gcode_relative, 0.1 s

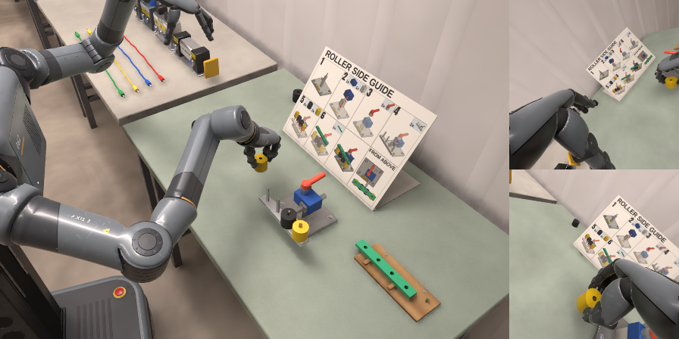R 660 -25 109, 2 1 -100, 90 43 2, 30, tips 16 22 124, 26 69 125, 6 68 125, -13 42 57. L 543 270 339, 0 0 -100, -100 0 0, 96, tips 17 13 122, 29 -106 123, 6 -107 125, -18 -107 121. Base. Camera 393 -832 892, 21 69 -70, 95 -30 0

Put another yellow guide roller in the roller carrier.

T1 G91 G1 X-3.7 Y-18.4 Z11.4 A0.3 B-0.2 C-1.3 S14.4
T1 M100 (thumb) 0.0 1.0 0.0
T1 M100 (middle) 0.0 -0.9 -0.8
